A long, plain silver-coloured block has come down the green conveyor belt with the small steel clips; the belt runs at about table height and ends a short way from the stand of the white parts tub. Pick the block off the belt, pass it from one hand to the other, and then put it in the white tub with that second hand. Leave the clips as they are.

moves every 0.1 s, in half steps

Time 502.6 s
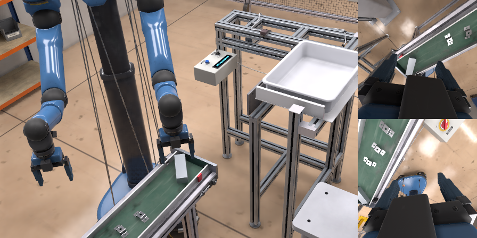C537 R364764516500600500401500487094e355729591 L471762529500600500401500488094e462729604

hold
E492500
E472499
E443498
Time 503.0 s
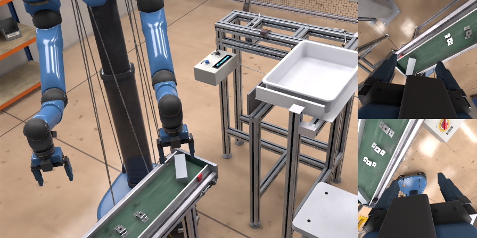C537 R364764516500600500401500487094e355729591 L471762529500600500401500488094e462729604

E412498
E384497
E363496
E349496
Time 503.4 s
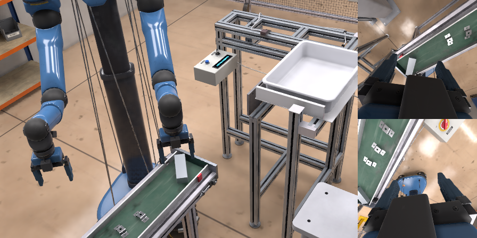C537 R364764516500600500401500487094e355729591 L471762529500600500401500488094e462729604

E345496
E351496
E366497
E389497
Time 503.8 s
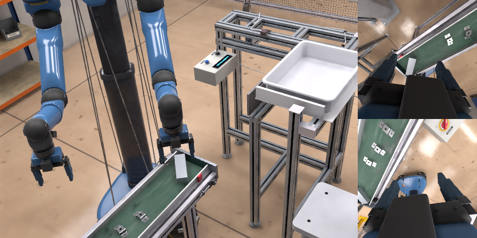C537 R364764516500600500401500487094e355729591 L471762529500600500401500488094e462729604

E419498
E452499
hold
hold
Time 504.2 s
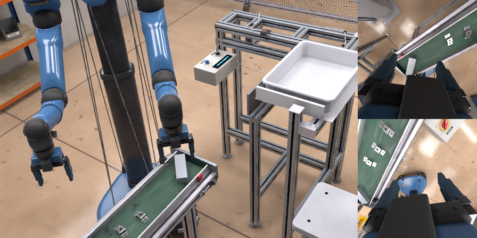C537 R364764516500600500401500487094e355729591 L471762529500600500401500488094e462729604

hold
hold
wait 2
L509498502499496498500
L521496502499492498500
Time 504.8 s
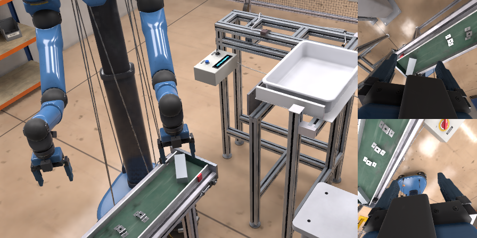C537 R364764516500600500401500487094e355729591 L473762529501600500401501485094e462729604

L532496504497488497500
R501498502 L543496505496482495500
L554496508496478493500
L563492510495474491500
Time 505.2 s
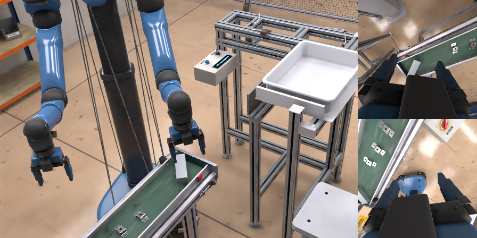C537 R364764516500600500401500487094e355729591 L483761530505600497404504471094e465729606

L565492511495472491500
L566492513496474493500
L565492517496474493500
L565492517493472491500
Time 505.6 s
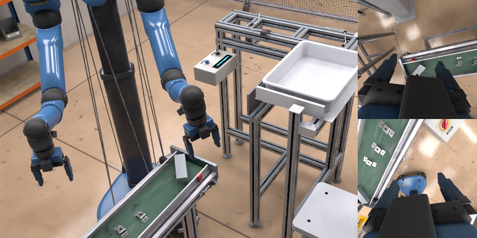C537 R364764516500600500401500487094e355729591 L498759533512599496413508452094e471730607

L566492519493472491500
L564488522495474491500
L563488524495474491500
L561490525493472491500
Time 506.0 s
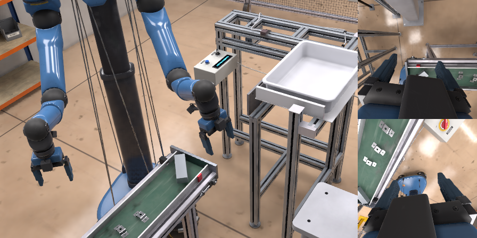C537 R364764516500600500401500487094e355729591 L512757538519598494426511434094e476732610

L561490527493472491500
L562490529496474493500
L560488531496474493500
L560488531495472491500
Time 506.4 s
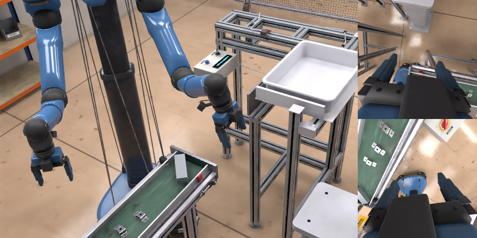C537 R364764516500600500401500487094e355729591 L525755544526596495442512420094e480733613

L559488533493472491500
L557488534493474491500
L558488536495474491500
L556488536495472491500
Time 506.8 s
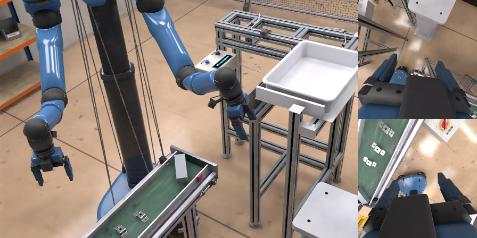C537 R364764516500600500401500487094e355729591 L538752552533594497460511409094e485734616

L554488539493472491500
L553488541493474491500
L551488542495474489500
L550486544495474489500
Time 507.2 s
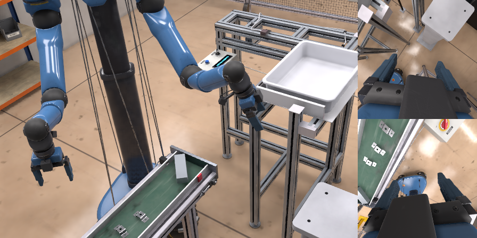C537 R364764516500600500401500487094e355729591 L550750561540592501481509402094e489735619

L548486547493474491500
L548486547493474491500
L548486547493474491500
L546486545493474490500
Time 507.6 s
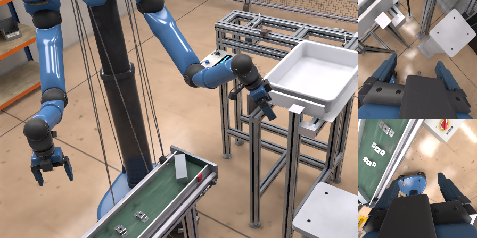C537 R364764516500600500401500487094e355729591 L561747571545589504501504400094e493736623

L539488543495476491500
L529490538496482493500
L522490527496486495500
L514494519499490496500
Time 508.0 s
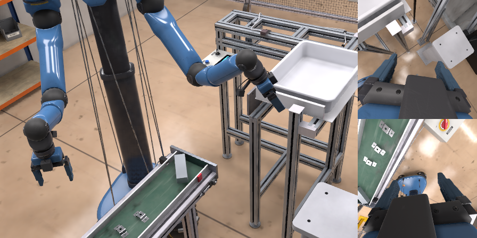C537 R364764516500600500401500487094e355729591 L567745578549587508515500401094e495737626

L507496510499494498500
hold
hold
hold
R511500501500500500478
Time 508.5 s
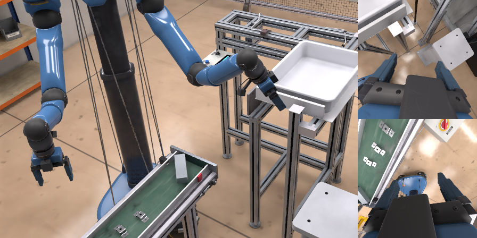C537 R364764516500600500401500487094e355729591 L568745579549587508516500401094e496737626

R526502503
R541502505
R552504506500502500500
R567506509
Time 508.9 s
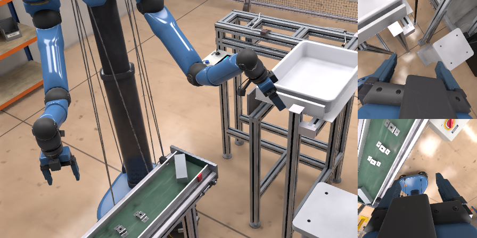C537 R372765517500600500401500488078e359729592 L568744579549587508516500401094e496737626

R576506512
R581506515
R581506517500502500500
R581506521
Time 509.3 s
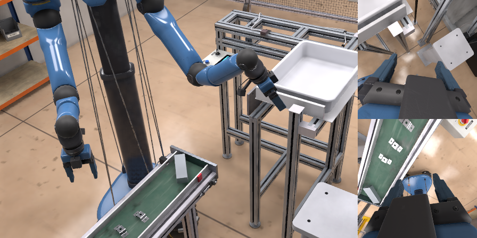C537 R390766520500600500401500489072e367728593 L568745579549587508516500401094e496737626

R579506524
R580506526499502498500
R579506530
R577508533
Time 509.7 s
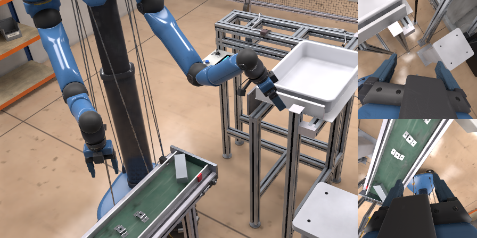C537 R408768525500600500401500490072e376728596 L568745579549587508516500401094e496737626

R576508535500500500500
R576506535500502500500
R575506537
R573506540
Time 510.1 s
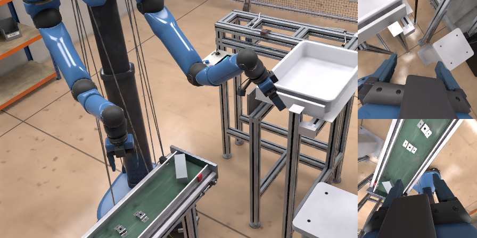C537 R425770533500600500400500491072e384727600 L568745579549587508516500401094e496737626

R571506540
R571506545500502500500
R567504548
R566506550
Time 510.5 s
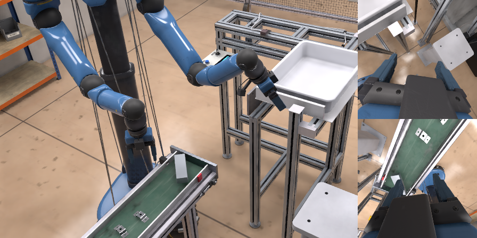C537 R441771543499600500400499492072e392726605 L568745579549587508516500401094e496737626

R566506552
R565506555499502498500
R563506555
R562506558
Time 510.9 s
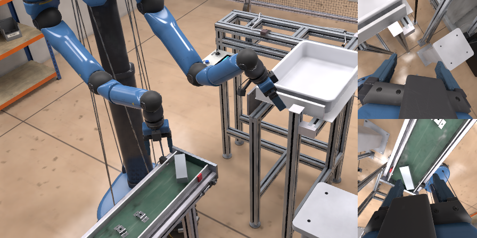C537 R455773554500600500400500493072e399726611 L568745579549587508516500401094e496737626

R557504557
R548504553500502500500
R539504545
R530504533
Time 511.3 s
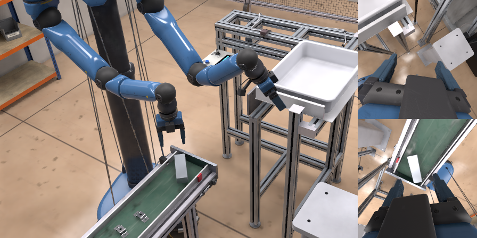C537 R466774566500600499400500494072e405725616 L568745579549587508516500401094e496737626

R519502524
R510500512
hold
hold
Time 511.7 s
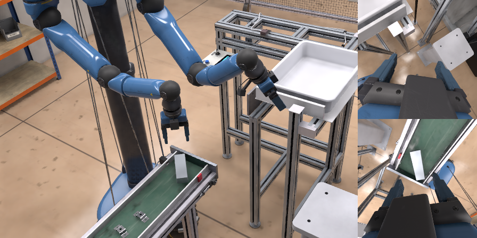C537 R469774569500600500400500494072e406725618 L568745579549587508516500401094e496737626

hold
R500504500 L500502500
R500514500e499514498 L500512500e500514500
R498526501e499530498 L500528500e500530500
R498540501e500540500 L500540500e500540500
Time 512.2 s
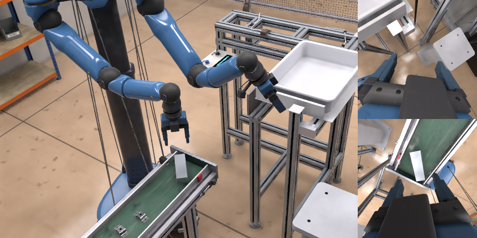C537 R469778569500600500400500494072e406728618 L568748579549587508516500401094e496740626

R500550500e500540500 L500548500e499544502
R500550500e500540500 L500550500e497544503
R500538500e500538500 L500538500e500540500
R501536502e500538500 L501536502e500540500
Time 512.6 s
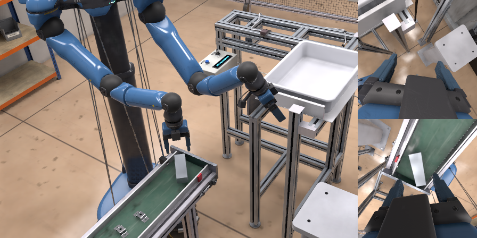C537 R469788569500600500400500494072e406737618 L568758579549587508516500401094e495749626

R499538502e500538500 L499538502e500540500
R498538501e500538500 L498538501e500538500
R500536500e499538498 L500534500e501538498
R500538500e499540498 L500536500e502540499
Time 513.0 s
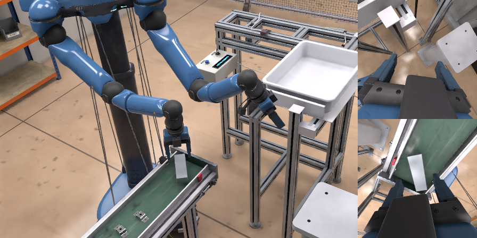C537 R469797569500600500400500494072e406745618 L568767579549587508516500401094e495758626

R500538500e500540500 L500538500e500540500
R500534500e499538498 L500534500e501538498
R500524500e501536498 L500524500e503532497
hold
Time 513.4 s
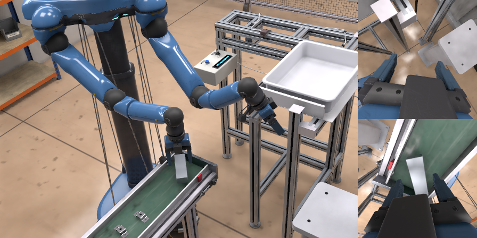C537 R469804569500600500400500494072e406754618 L568774579549587508516500401094e496766626

hold
L499500502
R499502502
hold
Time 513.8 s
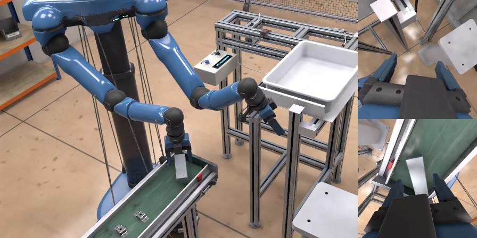C537 R469804569500600500400500494072e406754618 L568774579549587508516500401094e496767626

hold
R500506500
R498512501
R499518502
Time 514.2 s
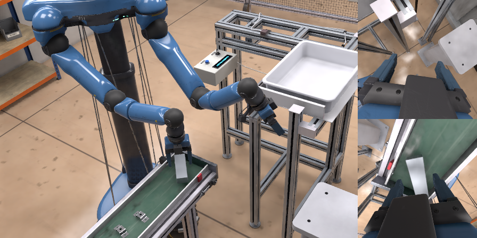C537 R469806569500600500400500494072e406755618 L568774579549587508516500401094e496767626

R499522502
R499530502
R500536500
R500538500502500499500
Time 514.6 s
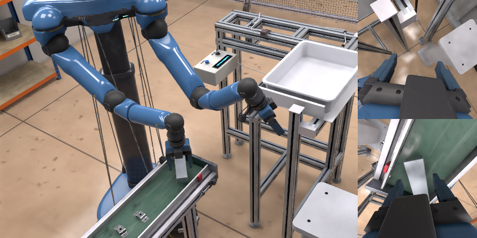C537 R469812569500600500400500494072e406756618 L568774579549587508516500401094e496767626

R500536500
R500532500
R500528500
R501520502
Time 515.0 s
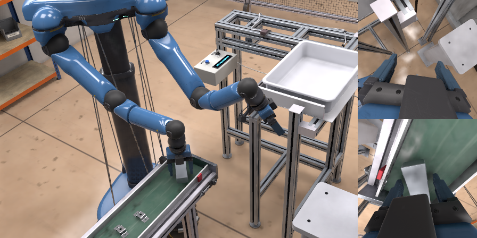C537 R469820569500600501400500494072e406755618 L568774579549587508516500401094e496767626

R501514502
R500508500
R500502500
hold
R500498500500500500460
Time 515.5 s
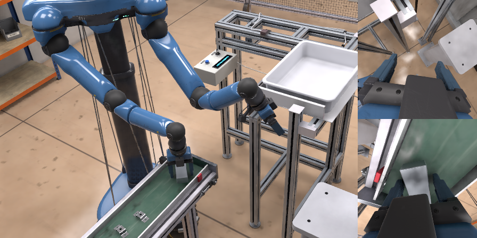C537 R469822569500600501400500494072e406755617 L568774579549587508516500401094e496767626

R500500500500500500460
R500500500500500500460
hold
R498498501500500500460
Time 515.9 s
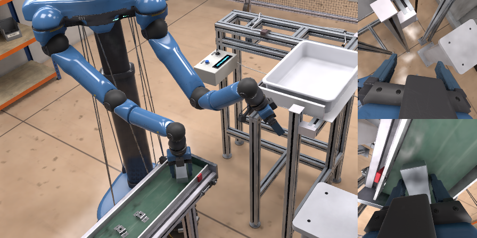C537 R469822569500600501400500494055e406754617 L568774579549587508516500401094e496767626

R498498501500500500460
R501498502500500500490
R501498502500500500490
R501498502500500500490
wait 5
R500496500 L500496500
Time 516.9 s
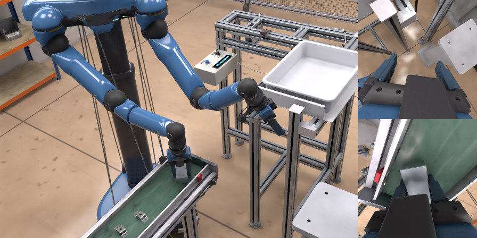C537 R469822569500600501400500494051e406754617 L568775579549587508516500401094e496767626

R500486500e499492502 L500486500e500488500
R501468502e499476502 L499470502e500472500
R501450502e498464501 L499454502e500460500
R497444503e498462501 L499450502e501458498
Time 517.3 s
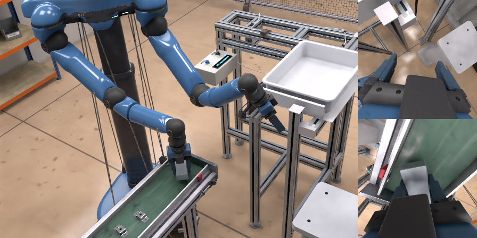C537 R470816569500600500400500494051e406750618 L568769579549587508516500401094e496761625

R496448501e498462501 L499454502e501458498
R500454500e500460500 L498458501e500460500
R500460500e500460500 L500462500e500462500
R500460500e500460500 L500464500e498464501
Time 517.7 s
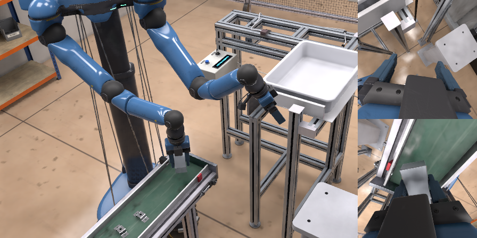C537 R469806569500600500400500494051e406742618 L568759579549587508516500401094e496752625

R501460502e500462500 L499464502e499464502
R499458502e500462500 L499462502e498464501
R499460502e500462500 L499462502e498462501
R498468501e500460500 L499470502e497466503
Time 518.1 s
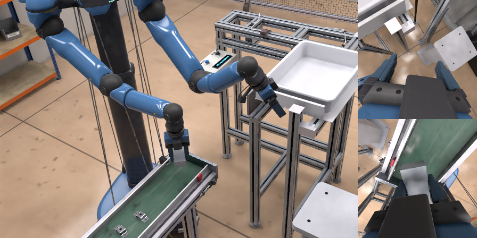C537 R469798569500600500400500494051e406734618 L568751579549587508516500401094e496744625

Re501470498 Le497480505
hold
R501496502
hold
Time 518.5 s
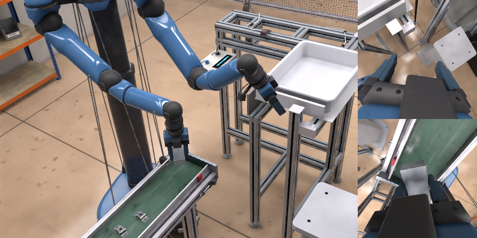C537 R469797569500600500400500494051e406730618 L568750579549587508516500401094e496742626

hold
R498490501501500496500 L493502498499504502485
R498484499502500491500 L485508492495508505500
R495480497503500487500 L478516487494512510500
